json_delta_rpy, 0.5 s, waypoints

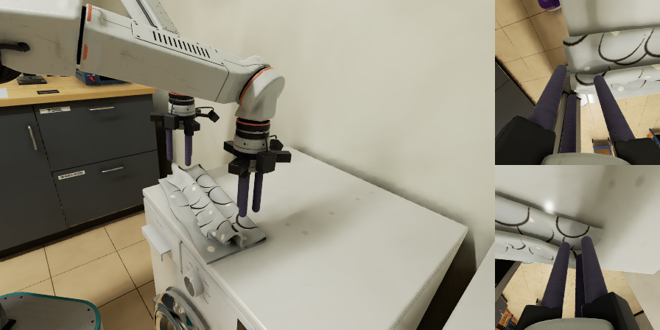R 749 50 75, 0 -8 -100, 97 23 -2, 23. L 545 262 74, -4 1 -100, 68 -73 -3, 52. Camera 777 -424 406, -6 90 -44, 99 10 6

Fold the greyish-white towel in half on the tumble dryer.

{"right": {"position": {"x": 1.5, "y": 5.1, "z": -2.0}, "rotation": {"roll": -2.0, "pitch": 0.2, "yaw": 1.6}, "grip": 0.11}, "left": {"position": {"x": 33.8, "y": 1.2, "z": -0.1}, "rotation": {"roll": 0.0, "pitch": 3.0, "yaw": 1.2}, "grip": 0.18}}
